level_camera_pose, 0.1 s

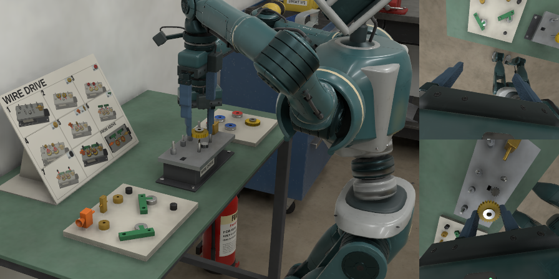R -11 670 1545, 0 100 0, 96 -1 27, 47. L -11 471 1228, 0 100 0, 42 0 91, 110. Base. Camera 791, 1 41 91, 100 -3 0
R497668636500600500596499527047 L497618557500600500542500591110 B500500500

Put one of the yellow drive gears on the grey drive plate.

R497669636500600500596500527037
